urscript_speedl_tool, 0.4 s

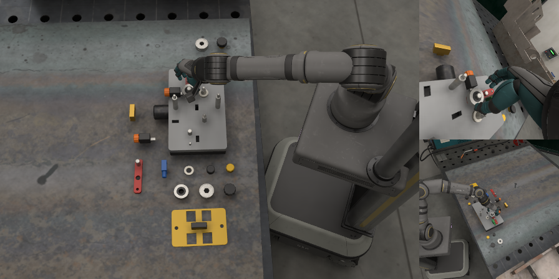R -47 1109 685, 0 100 0, -61 0 79, 48, tips 13 9 105, 20 69 105, 5 69 105. Base. Camera 1215, 1 91 42, 100 -1 0

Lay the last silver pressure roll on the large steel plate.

speedl(in_tool([0.002, 0.000, 0.058, 0.00, 0.00, 0.00]), a=5)
rq_move(105)
set_thumb([0.000, 0.000, 0.000])
set_index([0.000, 0.000, 0.000])
set_middle([0.000, 0.000, 0.000])
set_base([0.000, 0.000, 0.000])
